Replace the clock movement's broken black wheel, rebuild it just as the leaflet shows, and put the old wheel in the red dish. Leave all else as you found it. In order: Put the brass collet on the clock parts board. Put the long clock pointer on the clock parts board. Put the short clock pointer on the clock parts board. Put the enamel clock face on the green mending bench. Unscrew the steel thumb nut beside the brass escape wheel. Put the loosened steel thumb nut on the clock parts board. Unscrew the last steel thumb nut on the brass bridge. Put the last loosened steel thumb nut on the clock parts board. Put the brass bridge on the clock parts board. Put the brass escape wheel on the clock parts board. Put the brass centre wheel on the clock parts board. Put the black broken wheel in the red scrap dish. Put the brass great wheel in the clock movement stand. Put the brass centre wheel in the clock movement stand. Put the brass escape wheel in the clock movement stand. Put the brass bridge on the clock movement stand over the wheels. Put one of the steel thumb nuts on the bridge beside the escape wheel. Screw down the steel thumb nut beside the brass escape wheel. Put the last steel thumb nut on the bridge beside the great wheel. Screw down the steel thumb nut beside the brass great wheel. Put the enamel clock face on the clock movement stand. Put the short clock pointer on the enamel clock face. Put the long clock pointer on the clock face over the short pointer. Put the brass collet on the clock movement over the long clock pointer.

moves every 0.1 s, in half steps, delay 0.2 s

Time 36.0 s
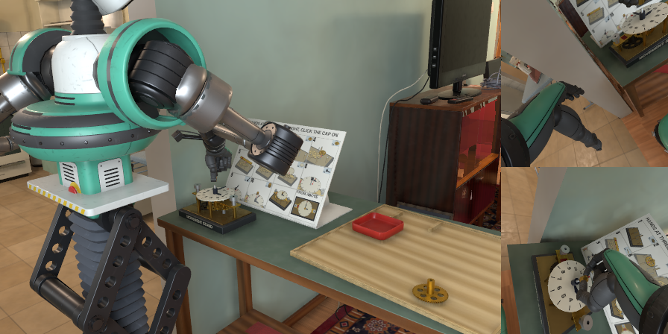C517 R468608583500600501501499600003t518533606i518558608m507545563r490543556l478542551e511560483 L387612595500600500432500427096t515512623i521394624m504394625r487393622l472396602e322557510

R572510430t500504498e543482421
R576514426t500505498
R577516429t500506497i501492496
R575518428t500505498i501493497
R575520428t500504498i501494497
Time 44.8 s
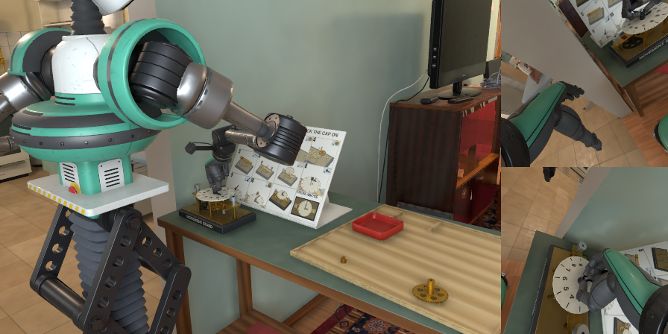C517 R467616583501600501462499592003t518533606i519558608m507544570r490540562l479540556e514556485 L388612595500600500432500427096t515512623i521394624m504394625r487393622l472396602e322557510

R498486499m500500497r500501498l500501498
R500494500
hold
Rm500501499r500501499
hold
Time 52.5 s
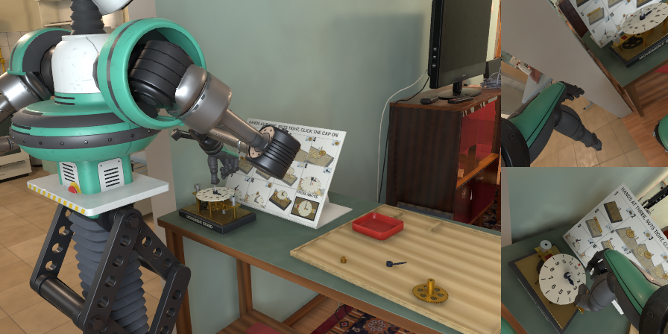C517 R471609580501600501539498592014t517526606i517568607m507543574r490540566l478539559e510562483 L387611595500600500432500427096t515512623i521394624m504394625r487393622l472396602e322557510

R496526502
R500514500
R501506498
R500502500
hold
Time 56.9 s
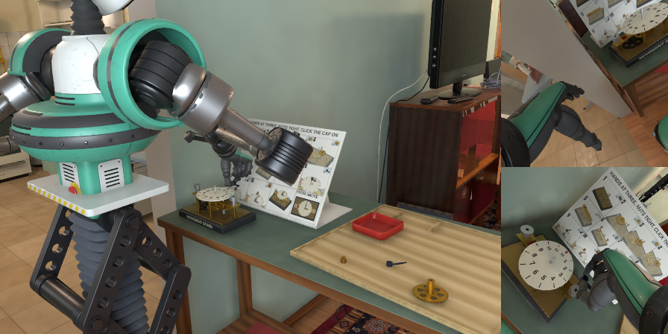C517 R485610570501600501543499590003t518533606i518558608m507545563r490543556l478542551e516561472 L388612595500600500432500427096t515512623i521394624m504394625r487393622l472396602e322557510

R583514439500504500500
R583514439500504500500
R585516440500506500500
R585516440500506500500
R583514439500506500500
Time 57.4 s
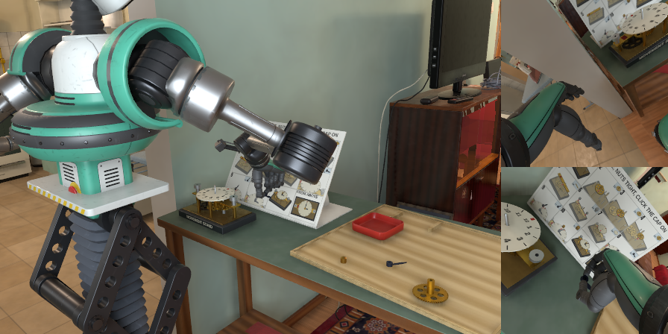C517 R508614554501600501547499588003t518533606i518558608m507545563r490543556l478542551e524554450 L388612595500600500432500427096t515512623i521394624m504394625r487393622l472396602e322557510

R582514441500506500500
R585516440e505462450
R585516440500504500500e504462456
R583514439500506500500
R583514439500506500500
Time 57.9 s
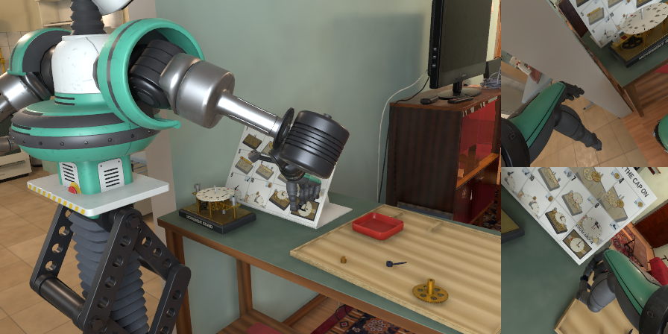C517 R531618538501600501551498586003t518533606i518558608m507545563r490543556l478542551e525545434 L388612595500600500432500427096t515512623i521394624m504394625r487393622l472396602e322557510

R583514439500506500500
R582516441500506500500
R582516441
R583514439500504500500
R585514440500506500500
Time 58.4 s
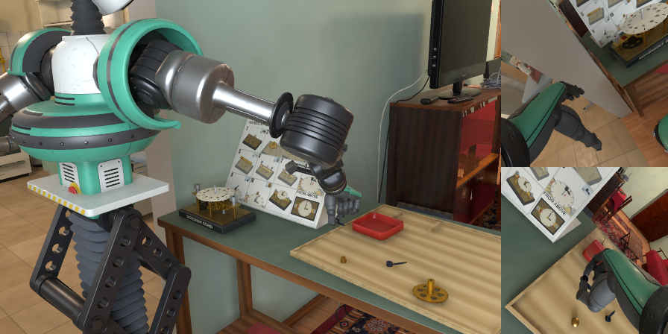C517 R554623521501600502556498583003t518533606i518558608m507545563r490543556l478542551e525538425 L388612595500600500432500427096t515512623i521394624m504394625r487393622l472396602e322557510

R582514441500506500500
R583514439500506500500
R583514439500506500500
R582514441
R579514446498504499500
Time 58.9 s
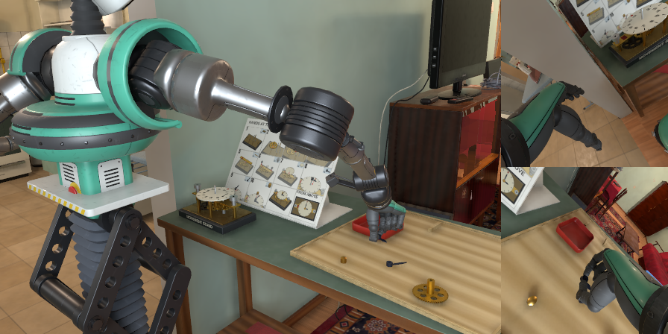C517 R577627505500600501560499580003t518533606i518558608m507545563r490543556l478542551e525535422 L388612595500600500432500427096t515512623i521394624m504394625r487393622l472396602e322557510

R572514451500504500500
R551524462
R532532477501502498500
R515534490
R505530496
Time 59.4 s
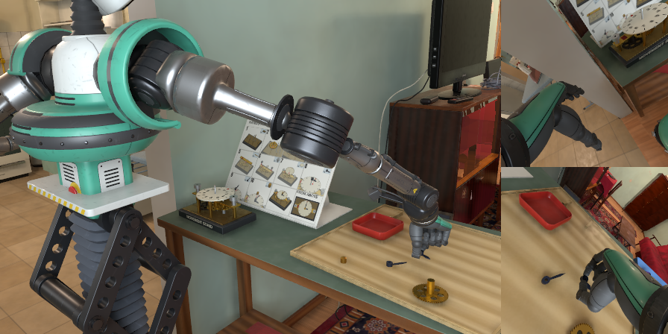C517 R596632491500600502563499578003t518533606i518558608m507545563r490543556l478542551e525540427 L388612595500600500432500427096t515512623i521394624m504394625r487393622l472396602e322557510

R500524500
R499516502
R499508502
hold
hold
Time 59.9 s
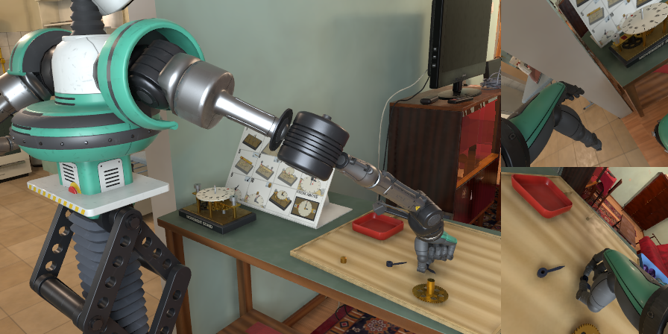C517 R598639489500600502563499577003t518533606i518558608m507545563r490543556l478542551e524546432 L388612595500600500432500427096t515512623i521394624m504394625r487393622l472396602e322557510

hold
R500498500t500503499i501496498
R500496500t499500500i500499500e506492501
Rt500499500i500501500
Rt500498500i500502500
R500498500t501497500i500502499
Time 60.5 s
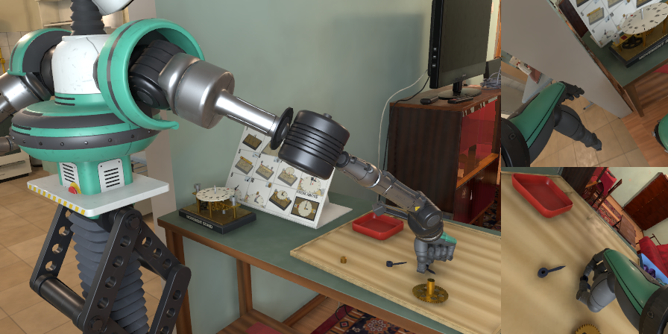C517 R598639489501600501563498577004t518533607i518558608m507545563r490543556l478542551e524546432 L388612595500600500432500427096t515512623i521394624m504394625r487393622l472396602e322557510

R500494500t500497500i499503500
R500480500t500494501i499508500m500499504r500499502l500499501
R500464500t499496500m500499506r500498506l501497503
R500448500m500500506l501498505
R498442499i500501500m500500506r500499503l501499503
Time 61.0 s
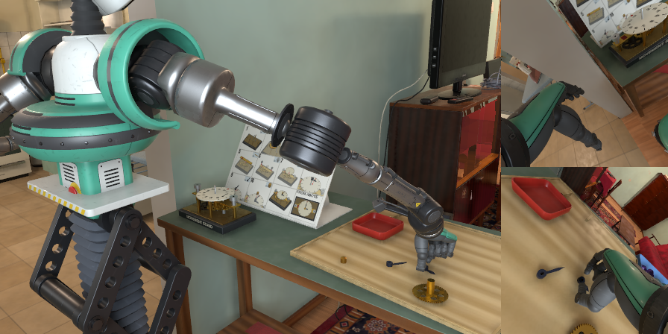C517 R598636489501600502563498577012t518527607i517565608m507544565r490542557l478541552e525544431 L388612595500600500432500427096t515512623i521394624m504394625r487393622l472396602e322557510

R498446499m500500505r500500502l500500502
R500458500m499499504r500500502l500500502
R500478500
R500492500m500500501r500500502l501500502
Rr500500502
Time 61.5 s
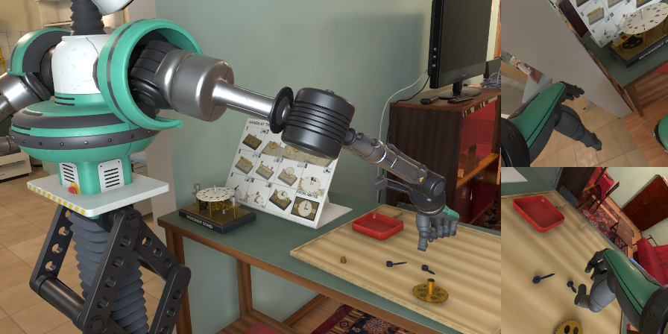C517 R598623489501600502563498577014t517526607i517568608m506543573r490541563l478539557e525535424 L387612595500600500432500427096t515512623i521394624m504394625r487393622l472396602e322557510

Rl500500502
Rr500500501
Rt500496505i499508504m499501505r500500502l500500501
Rt500479514i499528508m498510522r499501515l501499505
Rt500458512i501543505m497545540r497523541l499507529
Rt496448496i505549495m498577529r496564544l494541545
Rt497460486i505533491m498573508r497587519l488578524
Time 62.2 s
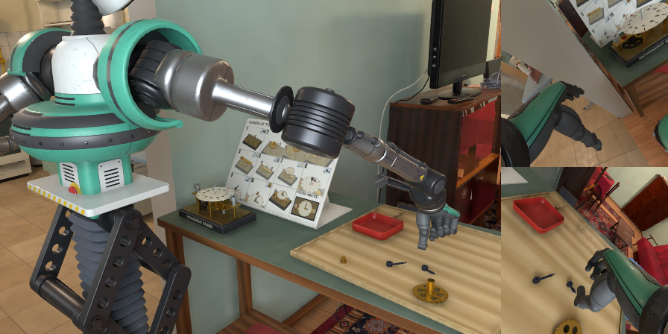C517 R598623489501600502563498577028t517519614i516579613m506545583r490540570l479538561e525535424 L388612595500600500432500427096t515512623i521394624m504394625r487393622l472396602e322557510

Rt496479486i503517492m502543492r500565496l490573496
Rt500493493m501515494l497541481
Ri500502499r501508495l501515486
R497498501t502502502i500498502m500498502r500499502l504500500
R485490510t501504505i500495505m500495505r500497504
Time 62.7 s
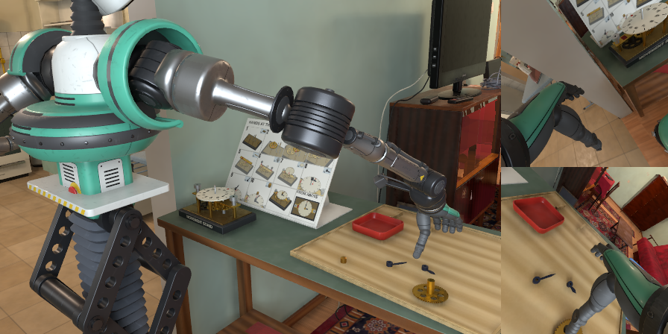C517 R598623489501600502563498577096t513464607i521629607m504629609r487628606l468618591e525535424 L388612595500600500432500427096t515512623i521394624m504394625r487393622l472396602e322557510

R469482522500498500500t500504504r500496504
R446482538500496500500t500505504i500495504m500495504r500495504l500499501
R428484554500496500500t500504503i500496504m500496503r500496503
R418486559500496500500i500497502
R415488560500494500500t500500499m500499500
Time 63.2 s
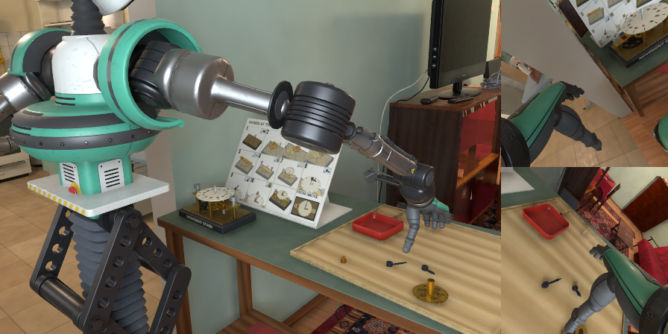C517 R592620494501600502562498578096t515469611i521624612m504624614r487625609l471618591e525532421 L388611595500600500432500427096t515512623i521394624m504394625r487393622l472396602e322557510

R415488560t500503502i500496502m500498501
R416488563500496500500t499500500i501500500m501500500
R416488563500494500500t500501501i500499501m500499501
R415488560502494501500t500504502i500498501m500499500e506506515
R415488560502496501500t500500499i500501500m500501500
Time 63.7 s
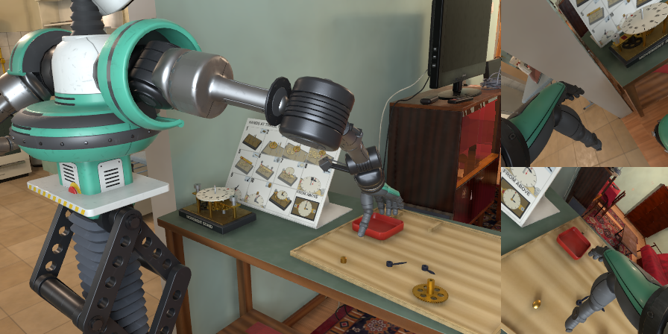C517 R569617510501600502559498581096t515473614i521620615m504621616r487623611l471618591e524531419 L388612595500600500432500427096t515512623i521394624m504394625r487393622l472396602e322557510

R416486563500494500500t500499499i500502499
R415490560500494500500
R415488560500494500500
R415488560500494500500
R415488560
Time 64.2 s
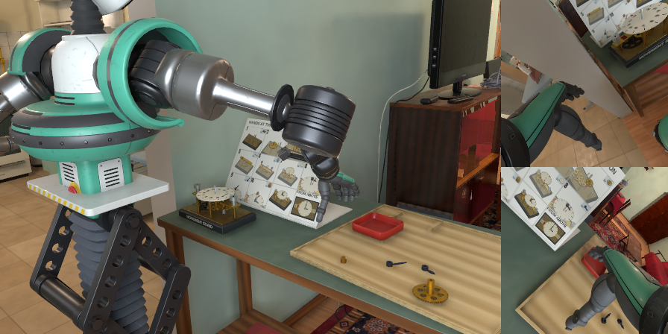C517 R545613527501600502554497584096t515473614i521621615m504622616r487623611l471618591e526535425 L388612595500600500432500427096t515512623i521394624m504394625r487393622l472396602e322557510

R414488562500496500500e506530554
R416486563500494500500e505528560
R417486561501494498500e501532563
R415488560502494501500
R415488560502494501500
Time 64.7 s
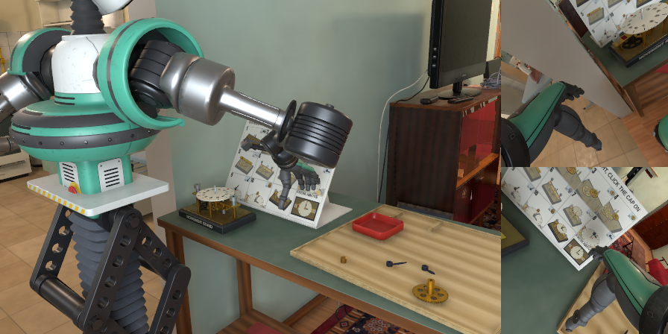C517 R522610543501600502550497586096t514472614i521621614m504622616r487623611l471618591e527544439 L388611595500600500432500427096t515512623i521394624m504394625r487393622l472396602e322557510

R415486560501494498500
R415488560
R415488560500496500500e478524584
R414490562500494500500e475518585
R414490562501494498500e467518582
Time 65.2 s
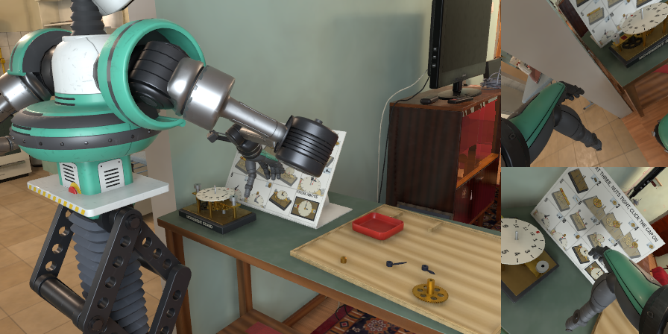C517 R499606560502600503546496588096t514472614i521621614m504622616r487623611l471618591e524554458 L388611595500600500432500427096t515512623i521394624m504394625r487393622l472396602e322557510

R415494560501494498500e459518580
R418494559502494501500e457514577
R424498553502496501500e457512568
R436504544501496498500e460510555
R458518529e468510532
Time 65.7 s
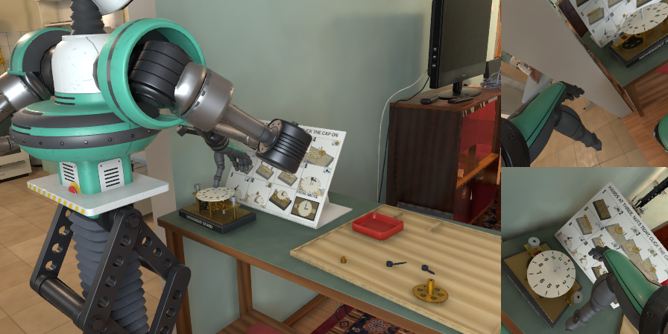C517 R476604576502600504542496591096t514472614i521621614m504622616r487623611l471618591e514558481 L388612595500600500432500427096t515512623i521394624m504394625r487393622l472396602e322557510

R478534515e479512513
R493542505
R500540500
R500528500
R500514500
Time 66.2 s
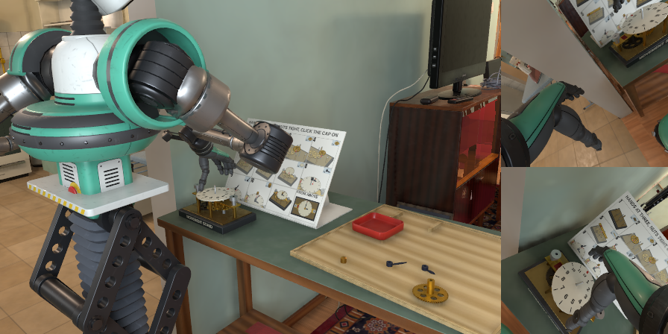C517 R466611584502600504540496592096t514472614i521621614m504622616r487623611l471618591e506561489 L387612595500600500432500427096t515512623i521394624m504394625r487393622l472396602e322557510

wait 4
R500500500
hold
hold
R500512500
R501522498
